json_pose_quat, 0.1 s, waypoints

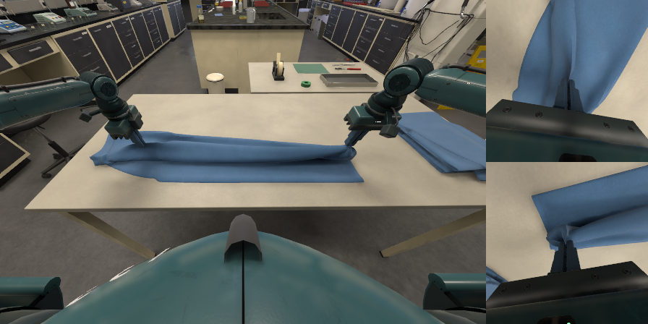R 502 -343 112, 16 1 -99, -1 100 1, 3. L 545 368 66, 8 0 -100, 100 1 8, 2. Base. Head 0 48. Camera 108 0 452, 67 0 -74, 0 -100 0
{"right": {"position": [0.502, -0.343, 0.112], "rotation": [0.082, -0.006, 0.997, 0.004], "gripper": 0.003}, "left": {"position": [0.545, 0.368, 0.066], "rotation": [0.030, 0.703, 0.710, 0.029], "gripper": 0.002}, "base": [0.000, 0.000, 0.000], "head": [0.001, 0.838]}

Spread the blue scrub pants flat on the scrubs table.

{"right": {"position": [0.516, -0.343, 0.137], "rotation": [0.176, -0.006, 0.984, 0.005], "gripper": 0.002}, "left": {"position": [0.533, 0.368, 0.076], "rotation": [0.064, 0.702, 0.706, 0.066], "gripper": 0.000}, "head": [0.007, 0.834]}
